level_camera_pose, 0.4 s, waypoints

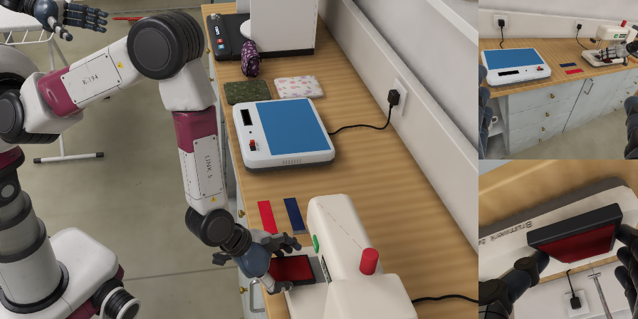R 87 836 649, 63 77 8, 9 -18 98, 66, tips 0 -18 148, 23 61 148, 0 65 147, -23 65 147. L -418 574 1266, 89 24 -40, -37 -14 -92, 126, tips 0 76 145, 23 -74 147, 0 -74 147, -23 -74 147. Camera 920, -1 63 78, 100 1 0
R522709412563577508509482598066t500500500i500500500m500500500r500500500 L395643567589524460463486408126t500500500i500500500m500500500r500500500

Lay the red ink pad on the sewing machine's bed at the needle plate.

R525710414570572504509485598051t500510497i500481503 L395643566
